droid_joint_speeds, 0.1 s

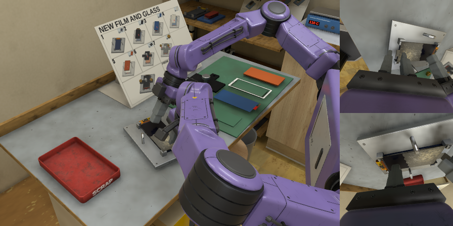R joints 119 40 61 100 -56 -56 17, 577 -94 53, 31 38 -87, -77 64 0, 0. L joints 120 26 68 109 -61 -70 -30, 478 -2 50, 26 -21 -94, 73 -60 34, 25. Torso joints 680. Base. Camera 287 637 654, 25 -76 -59, -95 -31 0

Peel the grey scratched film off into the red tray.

[-0.07, 0.01, 0.00, 0.00, -0.08, 0.04, -0.01, 1.00, -0.01, -0.01, 0.00, 0.00, -0.01, 0.00, 0.01, 0.74, -0.001, 0.000, 0.000, 0.00]
